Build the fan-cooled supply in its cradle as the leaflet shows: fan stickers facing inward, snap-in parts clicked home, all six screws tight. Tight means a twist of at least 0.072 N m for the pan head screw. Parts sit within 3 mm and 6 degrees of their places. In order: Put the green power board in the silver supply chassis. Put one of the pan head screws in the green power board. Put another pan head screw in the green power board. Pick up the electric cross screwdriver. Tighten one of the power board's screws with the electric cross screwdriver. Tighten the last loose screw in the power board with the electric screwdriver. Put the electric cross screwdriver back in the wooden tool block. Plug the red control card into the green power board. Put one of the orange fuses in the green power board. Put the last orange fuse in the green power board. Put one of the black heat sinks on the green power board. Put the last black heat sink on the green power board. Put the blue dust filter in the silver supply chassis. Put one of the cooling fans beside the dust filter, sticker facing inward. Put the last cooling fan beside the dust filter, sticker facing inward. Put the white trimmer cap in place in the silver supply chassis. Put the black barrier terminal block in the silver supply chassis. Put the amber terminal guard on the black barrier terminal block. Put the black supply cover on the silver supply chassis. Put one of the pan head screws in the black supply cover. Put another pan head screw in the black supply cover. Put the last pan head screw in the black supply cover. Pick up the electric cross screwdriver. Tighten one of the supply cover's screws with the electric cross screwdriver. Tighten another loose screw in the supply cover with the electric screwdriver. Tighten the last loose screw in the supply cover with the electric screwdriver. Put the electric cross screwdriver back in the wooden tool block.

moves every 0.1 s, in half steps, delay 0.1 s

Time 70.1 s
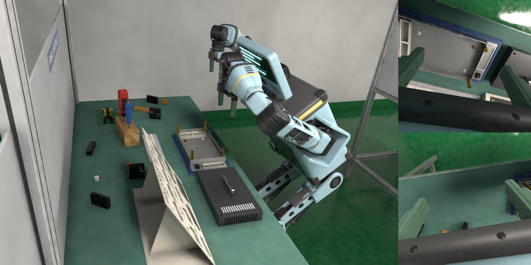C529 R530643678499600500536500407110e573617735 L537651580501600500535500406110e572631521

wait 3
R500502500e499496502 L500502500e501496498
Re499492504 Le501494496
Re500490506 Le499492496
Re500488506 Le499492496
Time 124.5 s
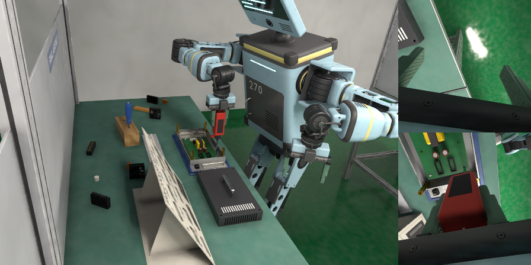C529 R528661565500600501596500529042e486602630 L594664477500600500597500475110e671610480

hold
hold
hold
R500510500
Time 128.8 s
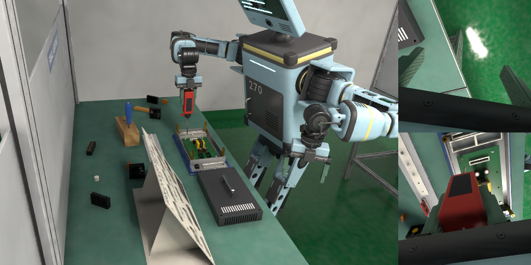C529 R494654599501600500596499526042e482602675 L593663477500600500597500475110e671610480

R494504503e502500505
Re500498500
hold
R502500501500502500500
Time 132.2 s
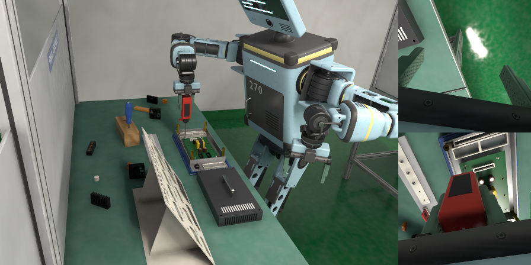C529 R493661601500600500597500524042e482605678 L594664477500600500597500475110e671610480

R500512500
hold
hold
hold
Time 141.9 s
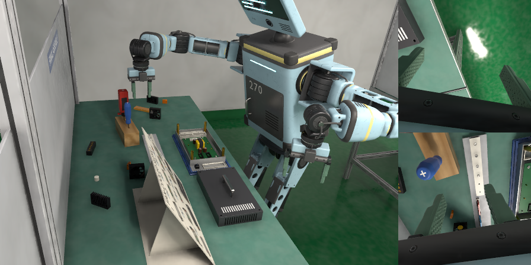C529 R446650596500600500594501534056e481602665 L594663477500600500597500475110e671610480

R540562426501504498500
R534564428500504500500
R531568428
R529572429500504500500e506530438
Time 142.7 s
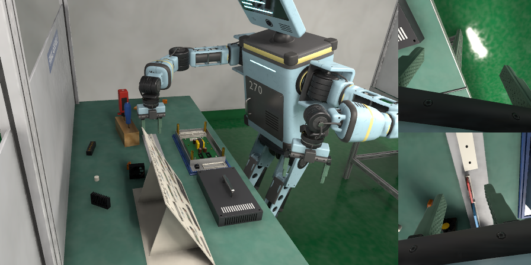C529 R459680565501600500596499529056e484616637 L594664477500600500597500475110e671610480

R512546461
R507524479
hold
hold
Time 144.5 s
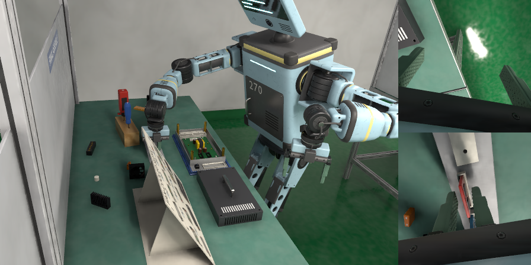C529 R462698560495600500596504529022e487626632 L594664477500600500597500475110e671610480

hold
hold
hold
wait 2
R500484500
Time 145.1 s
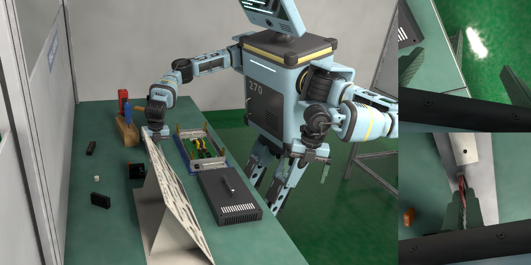C529 R462698560495600500596504529006e487626632 L594664477500600500597500475110e671610480

R502470501500502500500
R514460512498514499500e488472523
R529464527499528497500
R544474541499544497500
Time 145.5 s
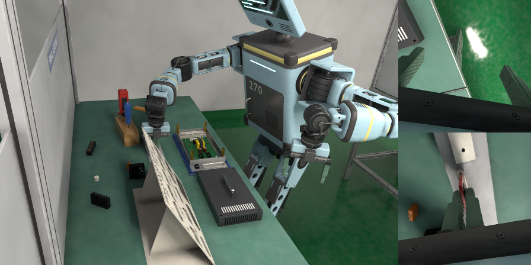C529 R464692561495600499598505522006e485621637 L593664477500600500597500475110e671610480

R554486552499554497500
R558490556499560497500
R558490556499560497500
R561492555500560496500e492496557
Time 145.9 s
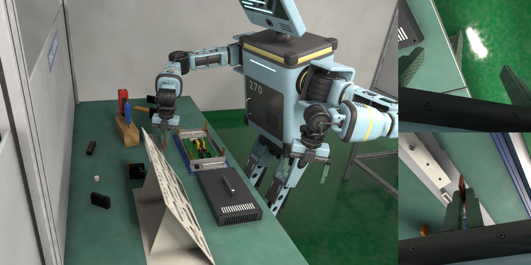C529 R473689571496600499599504487006e482620647 L593664477500600500597500475110e671610480

R559492554500560496500
R558492556499562497500
R558492556499562497500
R559492554502560496500
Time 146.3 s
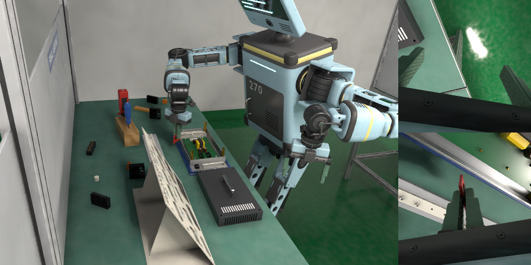C529 R488687584497600499580502440006e481620663 L594664477500600500597500475110e671610480

R559492554502560496500
R558494553501560498500e504502543
R554498552501558498500e505502541
R542512540502544496500e506510531
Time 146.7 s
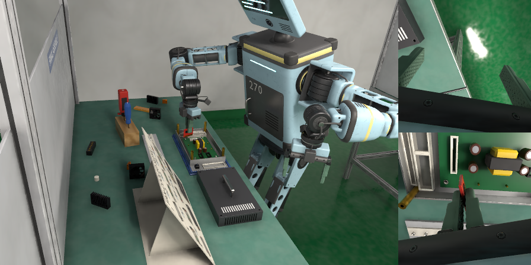C529 R499685594498600500551500414006e482621670 L594664477500600500597500475110e671610480

R529526527501530498500
R516522513501516498500
hold
hold
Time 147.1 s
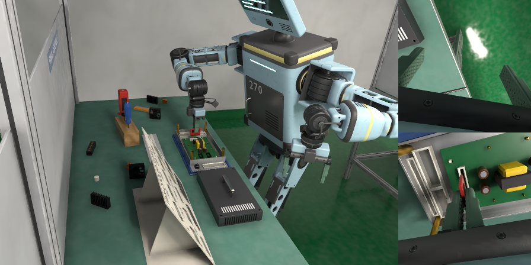C529 R506689601500600500529500404006e483624674 L594664477500600500597500475110e671610480

hold
R500512500
R503524499
R503518499500498500500
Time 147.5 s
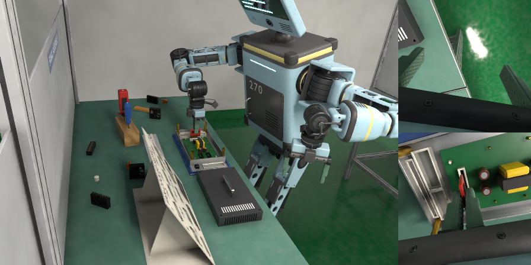C529 R506692601500600501528500404006e483625674 L594664477500600500597500475110e671610480

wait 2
R500500500
hold
R500502500
R500504500
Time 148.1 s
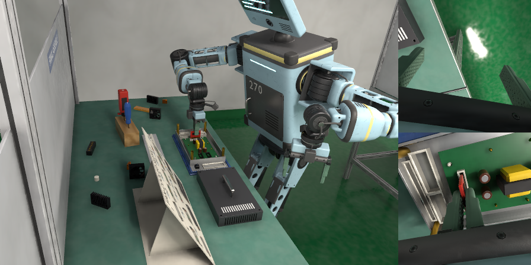C529 R506692601500600500529500404006e483626674 L594664477500600500597500475110e671610480

R500506500
R500508500
R500510500
R500512500
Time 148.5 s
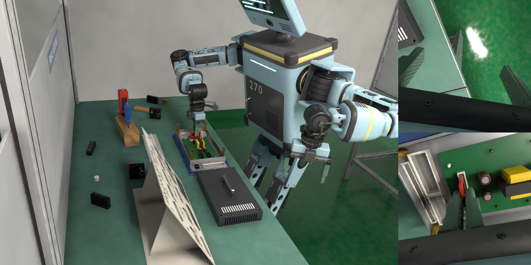C529 R506693601500600500529500404006e484626674 L594664477500600500597500475110e671610480

R500514500
R500516500
R500518500
R500518500
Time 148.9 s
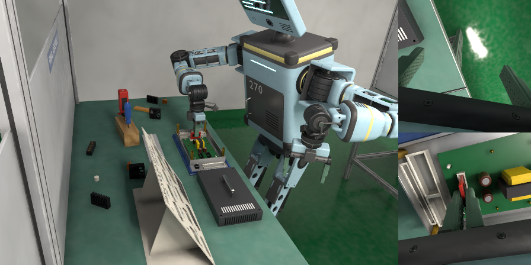C529 R506695601500600500529500404006e484627674 L594664477500600500597500475110e671610480

hold
hold
hold
R500508500500500500514
R500502500500500500508
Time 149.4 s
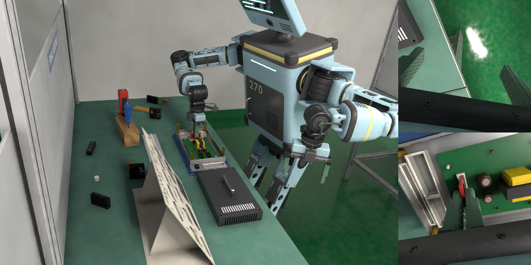C529 R506695601499600500529500404007e484627674 L594664477500600500597500475110e671610480

R498496499
hold
hold
hold
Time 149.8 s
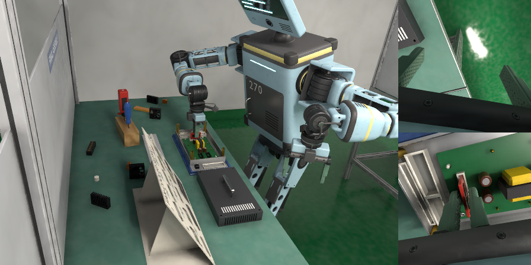C529 R506695601499600500529500404014e484627674 L594664477500600500597500475110e671610480

hold
R500480500501500498510
R498458499500498500500
R486448488500484500500
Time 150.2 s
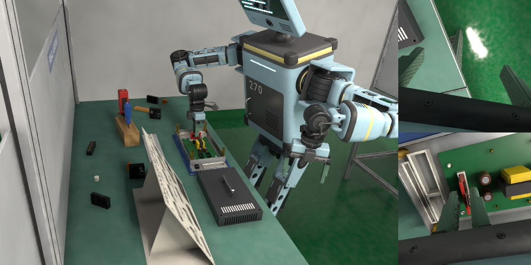C529 R506690601500600500530500405024e483625674 L593664477500600500597500475110e671610480

R471454478500470500500e490464485
R452470463498454499500
R440488455498442499500
R438502451500438500500
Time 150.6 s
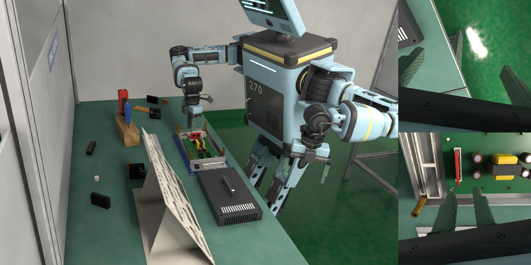C529 R496684594500600500558500419024e482620669 L594664477500600500597500475110e671610480

R436510450500436500500
R436514450499436502500
R436516450497436501500
R437516453497436501500e500498453
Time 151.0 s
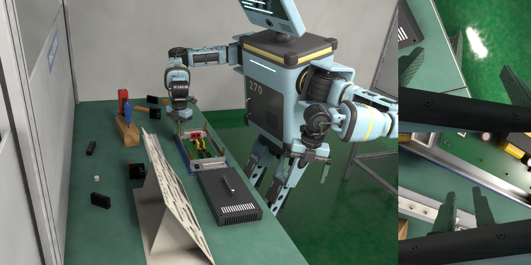C529 R483686583500600500589500454024e481620659 L594664477500600500597500475110e671610480

R437516453499436502500e502496449
R436514450499434502500
R438516451499436502500
R437516453497436501500
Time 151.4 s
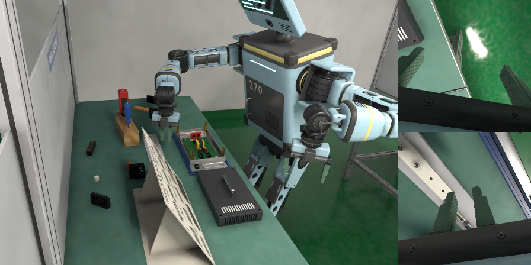C529 R471689574500600500600500495024e482620651 L594664477500600500597500475110e671610480

R439516454497438501500
R448514461499448502500
R461510470499460502500
R479506484499478502500
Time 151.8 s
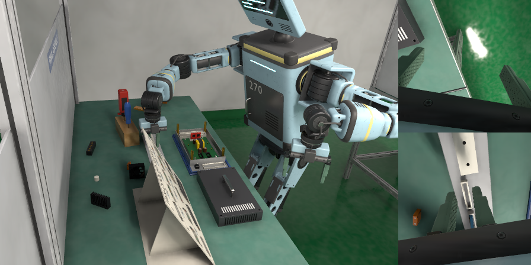C529 R458692564501600500592499538024e485623635 L593664477500600500597500475110e671610480

R494504494
hold
hold
B501500500
B509502500
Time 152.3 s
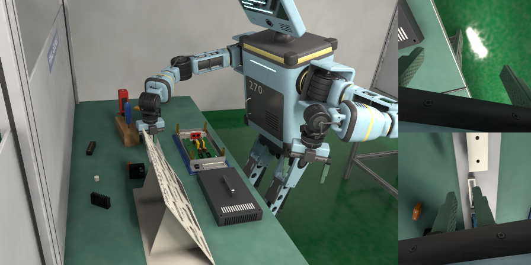C529 R457692563500600500591500541024e486623634 L593664477500600500597500475110e670610480

B523506500
B538509500
B548512500
B550512500
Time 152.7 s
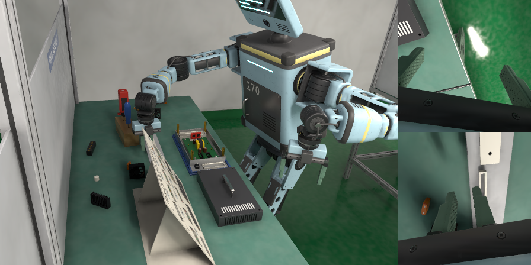C529 R451692558500600499591501541024e479623628 L588663472499600499597500475110e664610474

B543511500
B531507501
B515503501
hold
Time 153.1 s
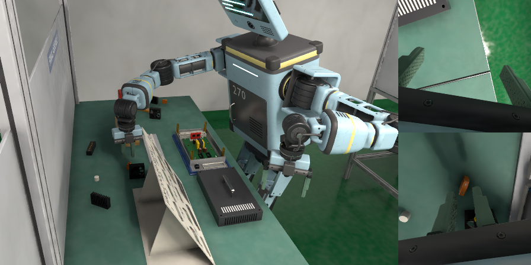C529 R435693543500600500591500541024e464623614 L571664457500600500597500475110e649610461

hold
hold
hold
hold
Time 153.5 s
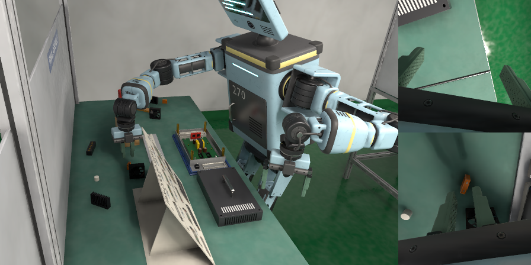C529 R436692544500600500591500541024e464623615 L573663458500600500597500475110e649610461

hold
hold
R502504501500516500500
R503508499500534500500
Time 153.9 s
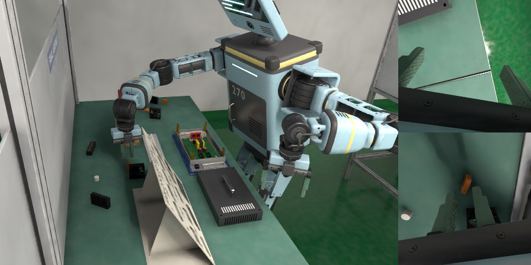C529 R436692544500600500591500541024e464623615 L572664458500600500597500475110e649610461

R503514499500548500500
R503514499500556500500
R502516501501554498500
R503518499500546500500
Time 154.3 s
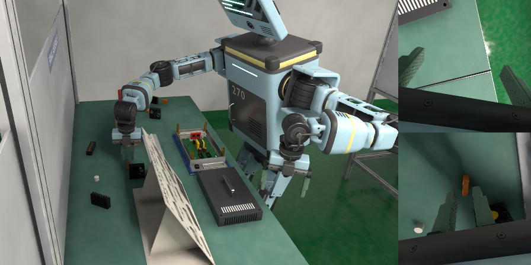C529 R436695544500600500600500504024e465625615 L572664458500600500597500475110e649610461

R502532501502528501500
R502540501500512500500
R500530500500504500500
hold
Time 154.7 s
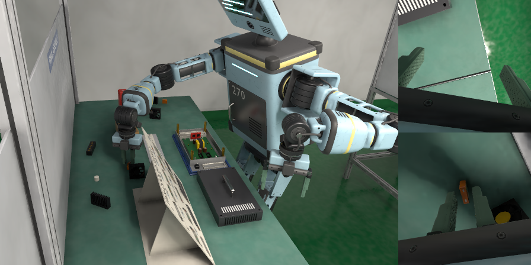C529 R437702544500600500599500486024e466629613 L572664458500600500597500475110e649610461

R500500500
hold
R500500500500500500476
hold
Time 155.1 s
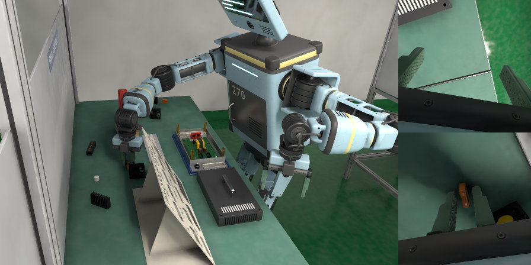C529 R437702544500600500599500486021e466629613 L572664458500600500597500475110e649610461

hold
hold
hold
hold
R500492500e497488501
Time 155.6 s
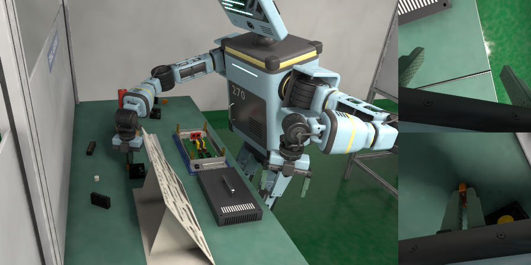C529 R437702544500600500599500486008e466629613 L572664458500600500597500475110e649610461

R500482500
R504458502
R512440504501498498500
R528424506500494500500
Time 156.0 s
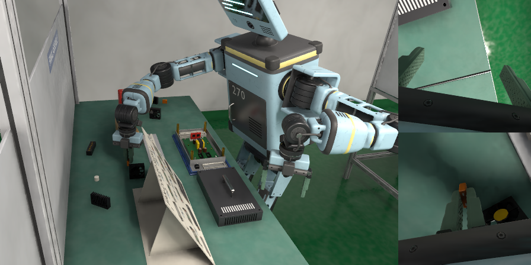C529 R438694544500600500599500486008e464624616 L572664458500600500597500475110e649610461

R551424514500492500500
R573440521501488498500e483466545
R589462525501484498500e487476541
R599486526501484498500e492492536
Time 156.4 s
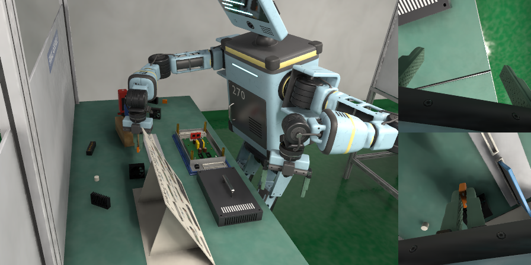C529 R452681548499600500600501495008e461618625 L572664458500600500597500475110e649610461

R602498525501484498500e496500529
R603510528502484496500e499506520
R603512528501482498500
R603512528501482498500
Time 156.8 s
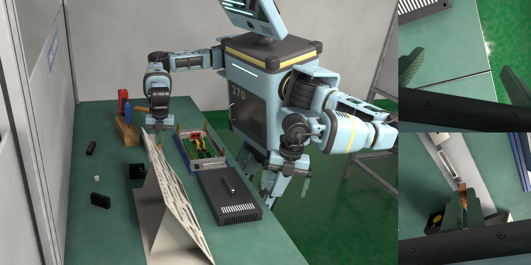C529 R474682554499600500600501507008e460618630 L572664458500600500597500475110e649610461

R601512527501484498500
R599514526501484498500
R601516527501484498500e504512484
R599518528500484500500
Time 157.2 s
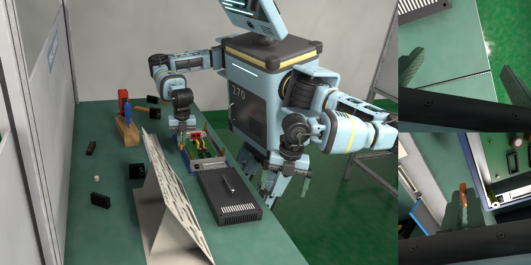C529 R495685560500600500598500519008e461621628 L572664458500600500597500475110e649610461

R591520524500484500500
R571526520501488498500
R550528513501492498500
R526520507
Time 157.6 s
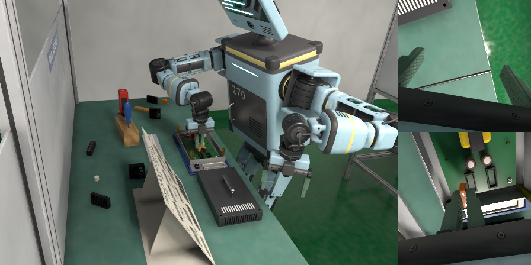C529 R510689564500600500596500528008e462625624 L572664458500600500597500475110e649610461

hold
hold
hold
R498512499
R496522498499500502500
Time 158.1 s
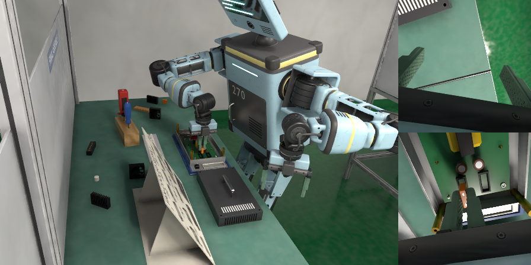C529 R512691564500600500596500529008e463627623 L572664458500600500597500475110e649610461

R498518499
hold
hold
hold
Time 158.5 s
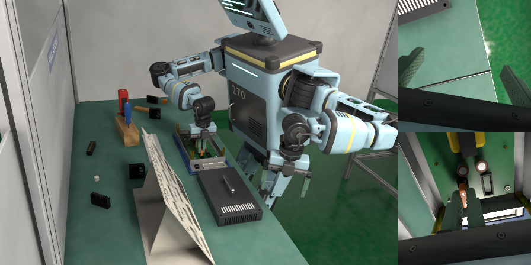C529 R512694564499600500596501529008e463629623 L572664458500600500597500475110e649610461

hold
R499502497
R499506497
R500508500
R500508500
R500510500
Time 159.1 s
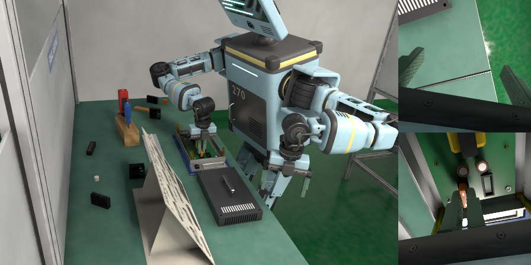C529 R512695564499600500596501529008e463629623 L572664458500600500597500475110e649610461

R500512500
R500514500
R500514500
R500516500
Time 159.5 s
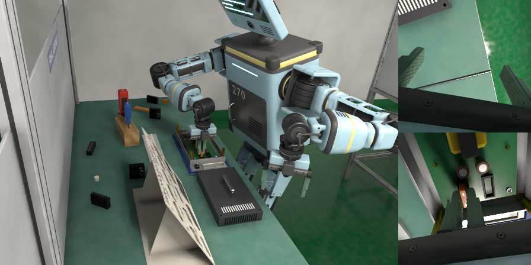C529 R512697564499600500596501529008e464630623 L572664458500600500597500475110e649610461

R500514500
hold
hold
R500506500500500500515
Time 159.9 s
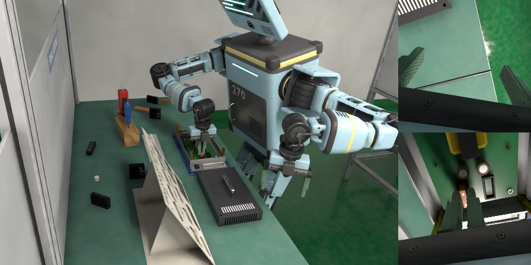C529 R512697564499600499596501529008e464630623 L572664458500600500597500475110e649610461

R500502500500500500507
R501498498
hold
R500498500
